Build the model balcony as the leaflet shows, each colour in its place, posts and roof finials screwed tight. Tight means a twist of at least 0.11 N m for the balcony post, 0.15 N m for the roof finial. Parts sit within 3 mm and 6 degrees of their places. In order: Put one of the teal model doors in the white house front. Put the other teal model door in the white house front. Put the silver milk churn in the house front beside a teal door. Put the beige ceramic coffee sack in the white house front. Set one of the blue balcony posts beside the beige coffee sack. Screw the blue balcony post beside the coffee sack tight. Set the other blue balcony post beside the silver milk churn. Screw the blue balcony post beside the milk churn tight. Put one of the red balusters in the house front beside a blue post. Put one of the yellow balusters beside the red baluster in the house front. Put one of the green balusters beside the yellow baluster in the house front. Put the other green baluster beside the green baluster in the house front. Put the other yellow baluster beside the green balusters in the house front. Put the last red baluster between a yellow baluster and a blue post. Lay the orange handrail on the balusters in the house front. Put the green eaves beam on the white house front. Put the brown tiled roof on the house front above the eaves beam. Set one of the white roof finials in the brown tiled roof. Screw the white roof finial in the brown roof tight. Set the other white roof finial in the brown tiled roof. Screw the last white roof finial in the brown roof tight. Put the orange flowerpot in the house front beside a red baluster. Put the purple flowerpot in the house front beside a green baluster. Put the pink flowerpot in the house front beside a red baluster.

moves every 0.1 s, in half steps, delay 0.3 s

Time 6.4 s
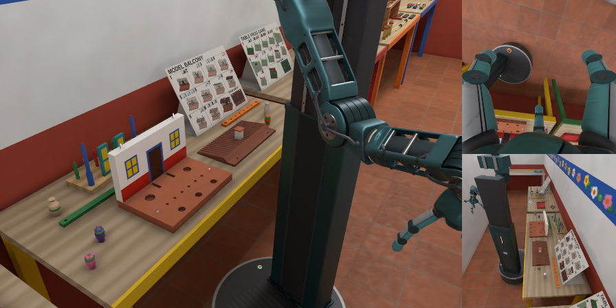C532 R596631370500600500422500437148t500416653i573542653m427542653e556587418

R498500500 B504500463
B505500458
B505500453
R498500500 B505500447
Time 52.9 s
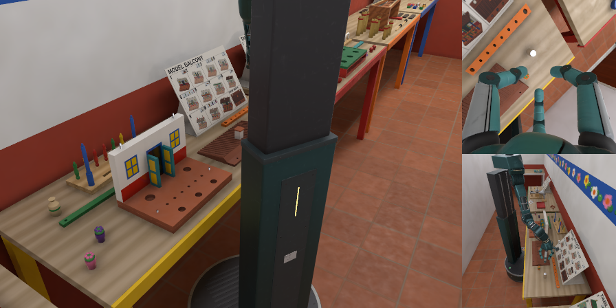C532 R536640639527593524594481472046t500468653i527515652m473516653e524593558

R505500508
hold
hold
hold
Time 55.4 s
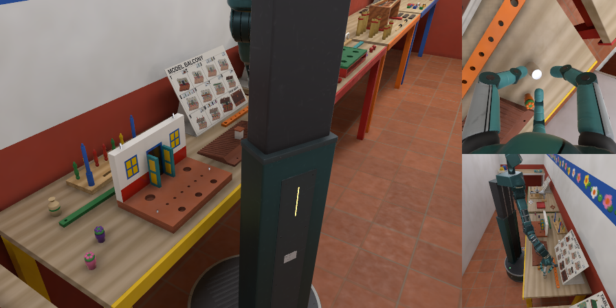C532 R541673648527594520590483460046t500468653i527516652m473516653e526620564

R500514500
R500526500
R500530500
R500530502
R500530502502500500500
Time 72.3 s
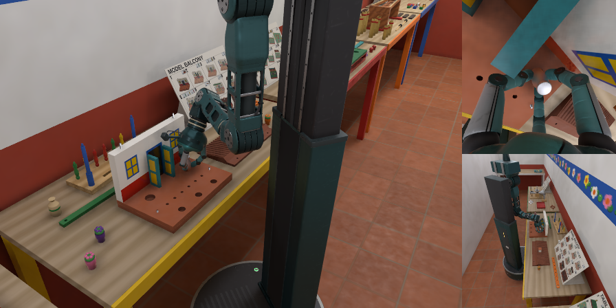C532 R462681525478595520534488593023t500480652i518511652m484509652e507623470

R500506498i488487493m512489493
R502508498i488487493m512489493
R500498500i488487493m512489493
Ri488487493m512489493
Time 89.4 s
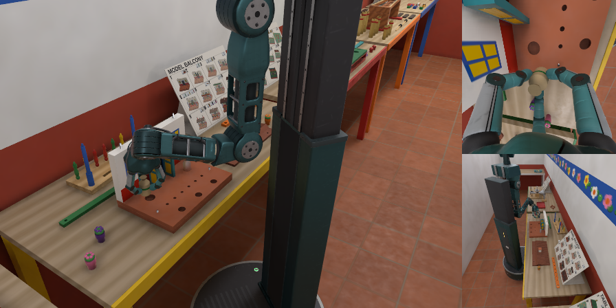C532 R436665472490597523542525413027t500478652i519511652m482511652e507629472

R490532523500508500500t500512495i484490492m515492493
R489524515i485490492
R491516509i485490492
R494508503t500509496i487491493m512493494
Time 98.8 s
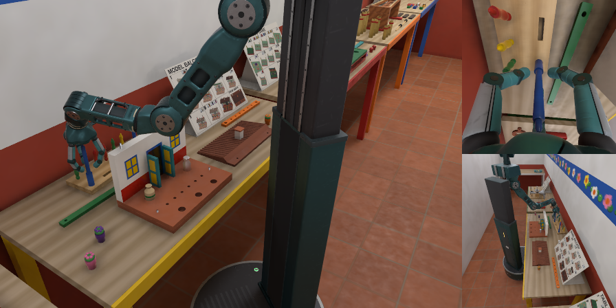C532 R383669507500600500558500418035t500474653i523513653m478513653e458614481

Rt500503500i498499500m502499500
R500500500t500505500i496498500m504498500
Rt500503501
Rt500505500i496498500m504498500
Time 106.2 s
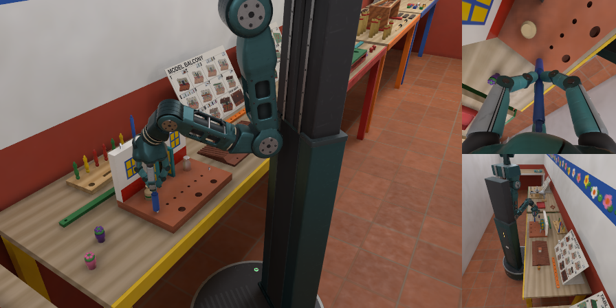C532 R443662469498600500592502461007t500489652i510506652m488507652e521628475

Rt499509495m511490493
R502500502t499509495m511490493
R502500504t499509496m511490493
Rt499509496m511490493
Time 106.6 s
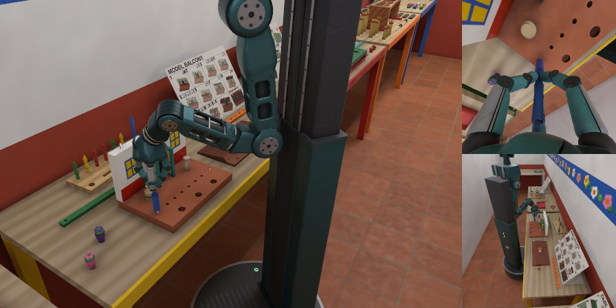C532 R444662469498600500592502461007t500489652i510506652m488507652e521628475

R500502500t499509496m511490493
Rt499509495m511490493
R500504500t499509495m511490493
Rt499509495m511490493
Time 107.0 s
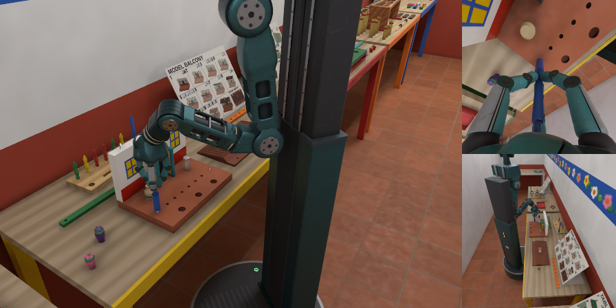C532 R444662469498600500592502461007t500489652i510506652m488507652e522628475

R500502500t499509496m511490493
Rt499509496i491496495m511490493
R500502500t499509496m511490493
R500504498t499509495m511490492
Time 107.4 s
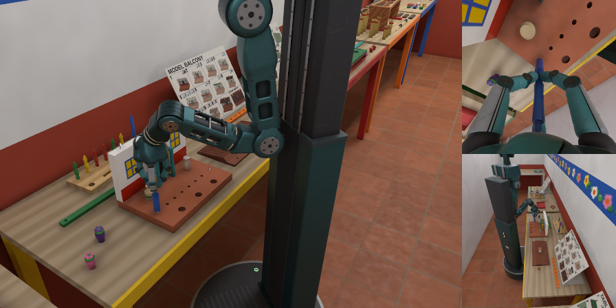C532 R444662469498600500592502461007t500489652i510506652m488507652e522628475

Rt499509495m511490492
R498502500t499509495m511490493
R498502500t499509495i491495495m511490493
R500502500t499510495i490495494m511490492
R500502500t499510495m512490492
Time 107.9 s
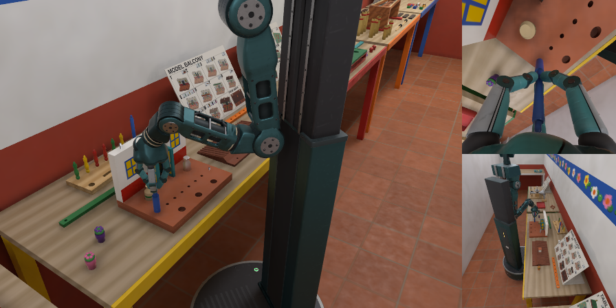C532 R444663469498600500592502461007t500489652i510506652m488507652e522628475

R500504500t499510495i490495494m512489492
Rt499510495i489495494m512489492
R500500500t499512494i487493493m514488491
Rt499512494i487493493m514488491
Rt499512494i487493493m514488491
Rt499512494m514488491
Rt499512494m514488491
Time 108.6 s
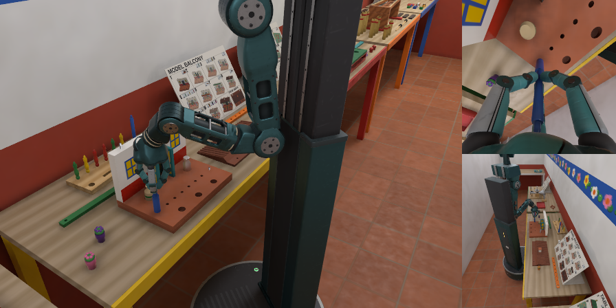C532 R444663469498600500592502461007t500489652i510506652m488507652e522628475

Rt499512494i487493493m514488491
Rt500510495m513493493
Rt500509496i489494494m511493494
Rt500508496i490494494m510494494
Rt500505498i494496497m507496497
hold
hold
Rt500506497i493496496
Rt500507497i492496496m509495496
Ri492495495m509495495
hold
hold
Rt500505497i494496496m507496496
Rt500506497i493496496m508495496
Ri494496497m507496497
Rt500504498i495497497m506497497
Rt500505498
Ri494496497m507496497
hold
Rt500506497m508496496
Ri492496496m508495496
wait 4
Ri494496497m507496497
Rt500504498i495497497m506497497
Rt500505498
Ri494496497m507496497
hold
R500500500500504500500t500506497m508496496
R500500500498516500500i492496496m508495496
R498502500498528500500
R500502498500530500500
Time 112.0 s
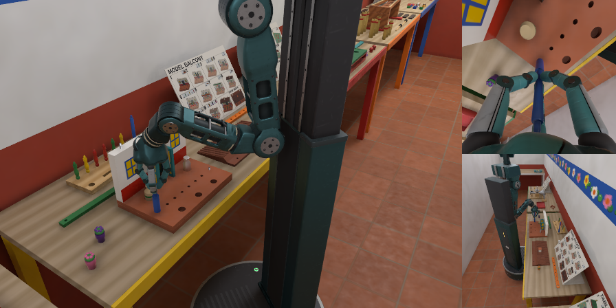C532 R444663469498600500592502461008t500488652i510506652m488507652e522628475

R500500498500530500500
R498500500500532498500
R498502500500532498500
R498500498500530500500
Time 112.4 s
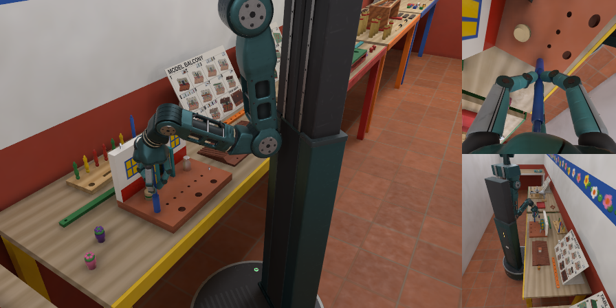C532 R444663469497600499583502444008t500488652i510506652m488507652e520628476

R500500498500530500500
R500502500498526500500
R498502500500514500500
hold
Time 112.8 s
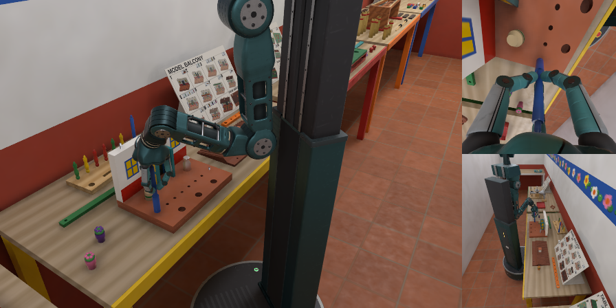C532 R444663469498600499567501426008t500489652i510506652m488507652e516629475

hold
R500500500i493496496m507496496
Rt500502499i497498499m503498499
Rt500499500i501500500m499500500
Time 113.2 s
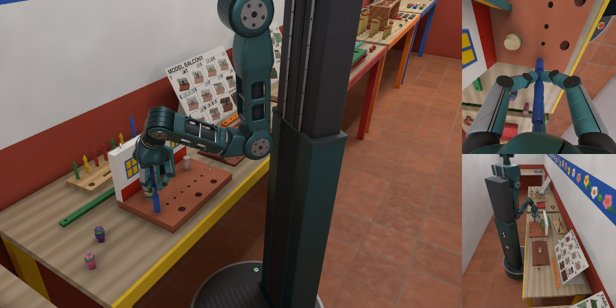C532 R444663469497600500560501420008t500489652i510506652m488507652e515629475

hold
Rt500498500i502501500m499501500
Rt500498500i502501500m498501500
Rt500498500i502501500
Rt500498500
Rt500498500i501501500m501500500
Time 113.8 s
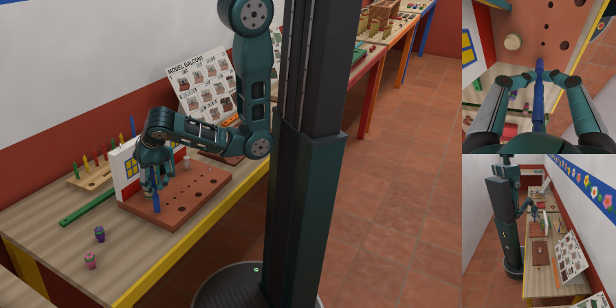C532 R444663469497600500560501420012t500486652i512507652m486508653e515629475

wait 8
R500500500500494500500
R498500500500476500500
R500500500500460500500
R502500500502454500500
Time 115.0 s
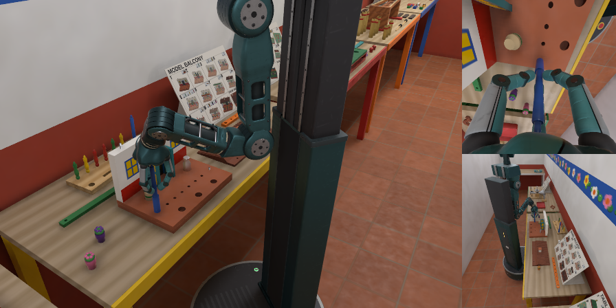C532 R444663469497600500560501420016t500483652i514508652m486508653e515629475

R500500500502454502500
R500500500500454502500
R500500502500462500500
R500500500500480500500
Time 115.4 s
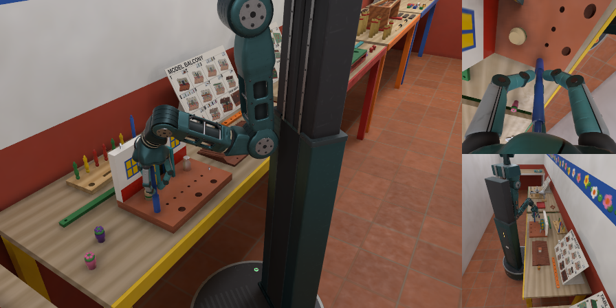C532 R444663469498600500579501438016t500483652i514508652m486508653e518628475

hold
R500500500
hold
hold
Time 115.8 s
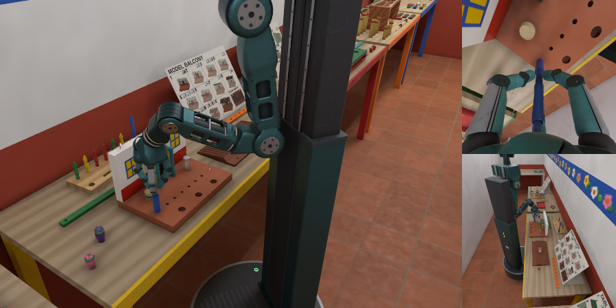C532 R444663469498600500592502460016t500483652i514508652m486508653e522628475

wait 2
Rt500505500i496498500m504498500
Rm505497500
Rt500505500i496498500
Rt500501500i495497500m500500499
Rt500503498i496498498m505497497
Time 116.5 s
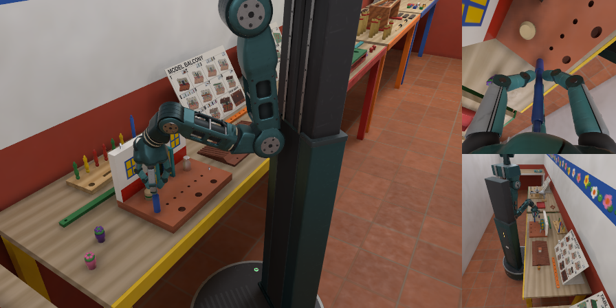C532 R444663469498600499592502461014t500484653i513508652m486508653e522628475

Rt500506497i493496495m509495495
Rt500505497i494497496m508495496
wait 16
R500500500500506500500
R500500500500524500500
R500500500500540500500
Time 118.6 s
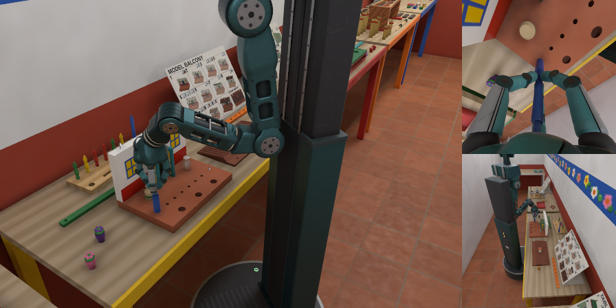C532 R444664469498600499592502461009t500488652i510506652m488507653e522628475

R500500500498546500500
R500500500498546500500
R498500500500546498500
R498500500500538498500
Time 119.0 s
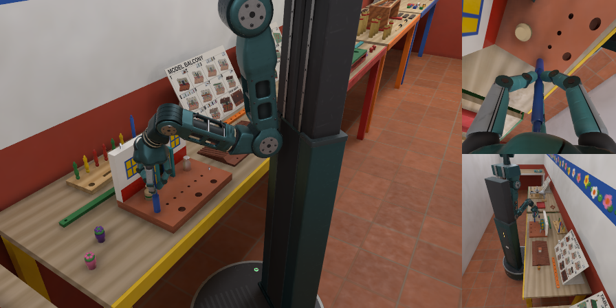C532 R444664469497600500584502446009t500488652i510506652m488507653e520628476

R498500500500520500500t500505498i493496496m509495496
R498498500500506500500i492495495m510495495
Rt500506497
hold
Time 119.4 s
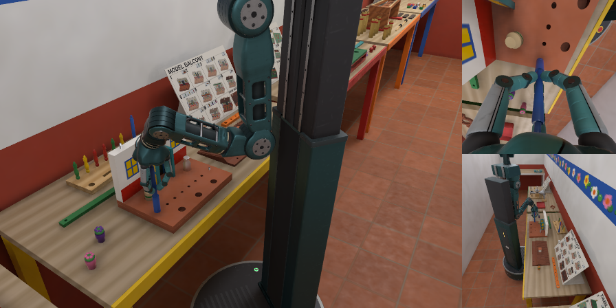C532 R444664469497600499562501422009t500488652i511506652m488507653e515629475

R500500500500500500500t500504498i495497497m506497497
Rt500501500i499499500m501499500
Rt500499500i501500500m499500500
Rt500498500i501501500m499501500
Rt500497500i502501500m498501500
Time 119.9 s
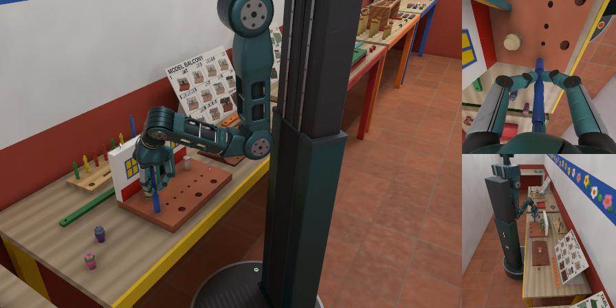C532 R444663469497600499560501420010t500488652i511506653m487507653e515629475

Rt500497500i502501500
Rm498501500
hold
Rm500500499
hold
Ri501500500
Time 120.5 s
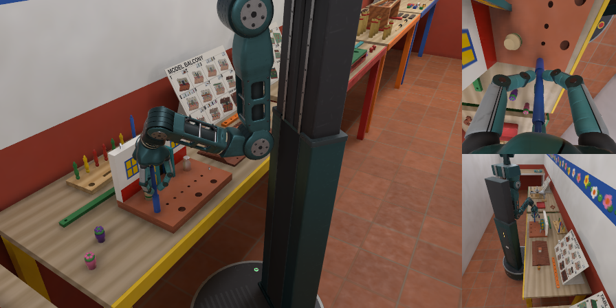C532 R444664469497600499560501420016t500484652i514508653m485509653e515629475

Rt500499500
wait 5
R500500500500492500500
R500500500500476500500
R500500500500460500500
R500500500502454500500
R500500500502454502500
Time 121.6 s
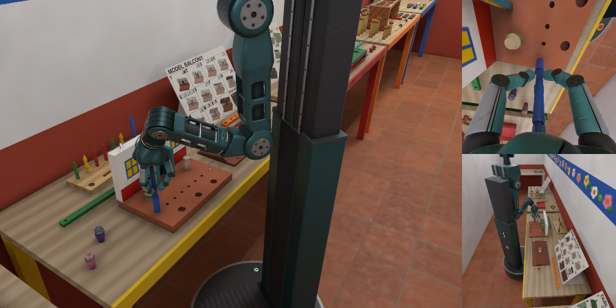C532 R444664469498600499564501423017t500483652i514508653m485508652e515629475

R500500500500454502500
R500500502500462500500
R500500502500480500500
hold
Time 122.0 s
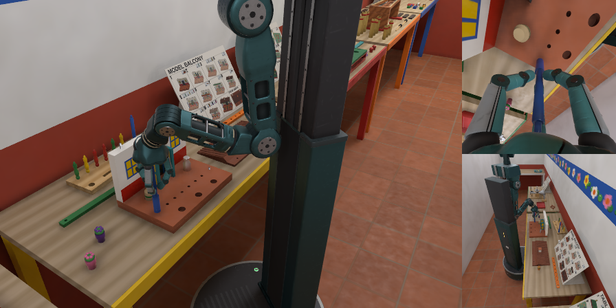C532 R444664469498600500586502449017t500483652i514508653m485508652e520628476

hold
hold
hold
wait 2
Rt500504500i496497500m504498500
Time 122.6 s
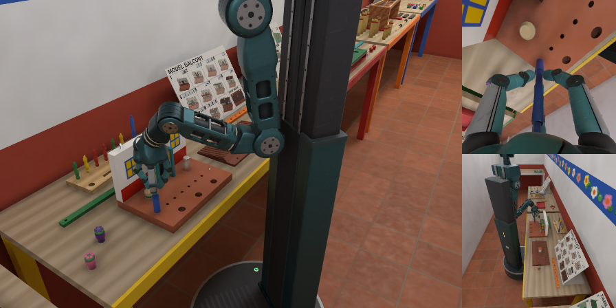C532 R444664469498600499592502461017t500483652i514508653m485508652e522628475

Ri495497500
Rt500505500m504497500
Rt500505500i495497499m500500499
R500500500t500503500i499499499
Rt500502498i494497497m506497497
Rt500503497i493496495m509495496
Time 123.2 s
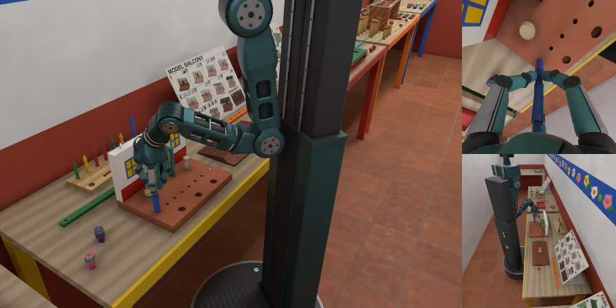C532 R444664469498600499592502461010t500487653i511506653m487507653e522628475

Ri493496496
hold
Rm507496497
hold
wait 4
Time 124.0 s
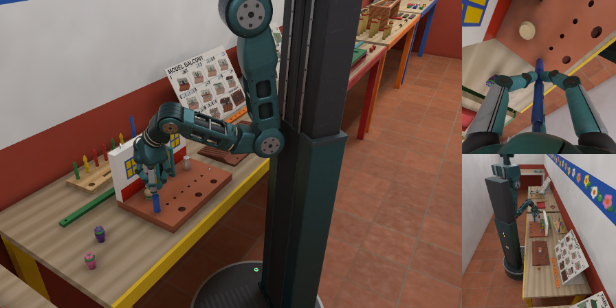C532 R444664469498600499592502461009t500488652i510506652m488507653e522628475

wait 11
R500498500500508500500
R500498500500526500500
R500500500500540500500
R500500500498544500500
R500500500498546500500t500504498i492496496m508495496
R500500498500546500500t500503499i493496497m507496497
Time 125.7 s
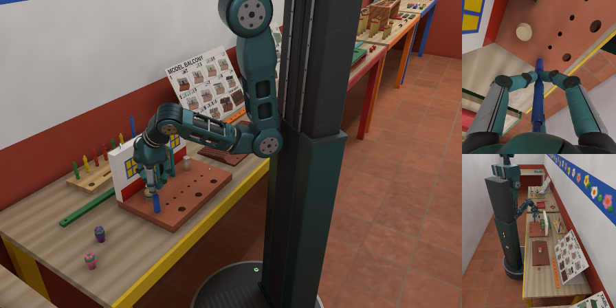C532 R444664469498600499586502449009t500488652i510506653m488507653e521628475

R500498498500538498500t500504498i492496496m508495496
R498500500500520498500t500505498i491495495m509495495
R498500500500506500500m510494495
hold
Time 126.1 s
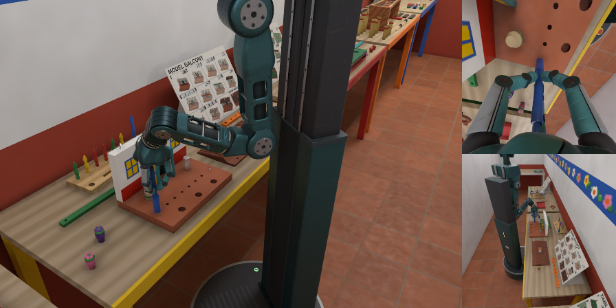C532 R444664469497600499564501423009t500488652i510506653m488507653e517629475

hold
R500500500500500500500t500503499i494497497m506497497
Rt500501500i499499500m501499500
Rt500499500i501500500m499500500
Rt500498500i501501500m499501500
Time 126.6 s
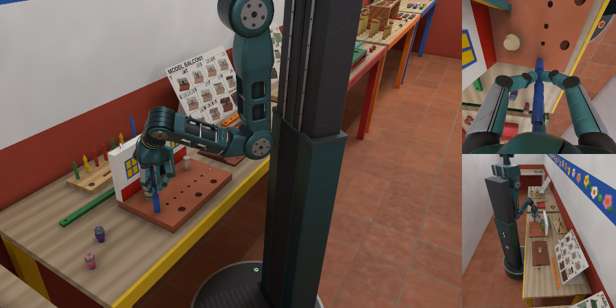C532 R444664469497600499560501420008t500488652i510506653m488507653e515629475

Rt500498499i502501499m498501499
Rt500498499
Rt500499500
Ri502501500
Rt500499501
hold
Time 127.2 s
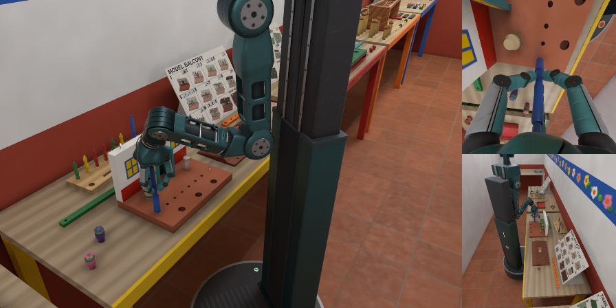C532 R444664469497600499560501420014t500485651i513507652m486508652e515629475

Rt500499500
Rt500499500
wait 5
R500500500500492500500
R500500500500476500500
R500500500500460500500
R500500500502454500500
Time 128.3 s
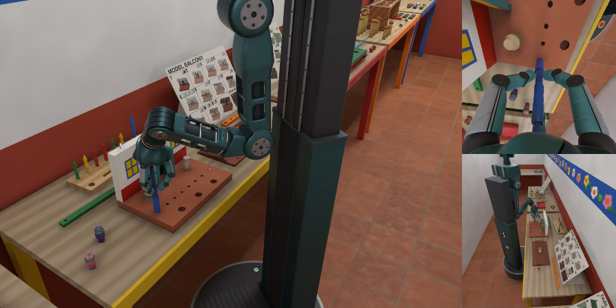C532 R444664469497600499560501420016t500484652i514508653m485509652e515629475

R500500500502454502500
R500500500500454502500
R498500500500462500500
R500500500500480500500
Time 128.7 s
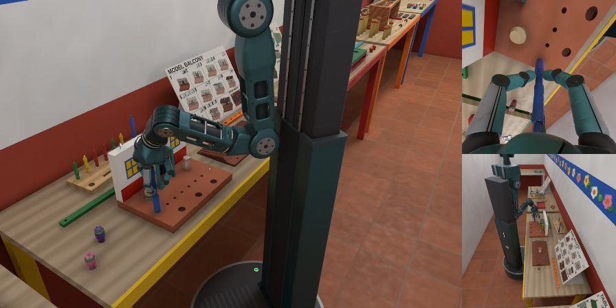C532 R444664469498600499578501438016t500484652i514508653m485509652e519628475

R500500500
hold
hold
hold
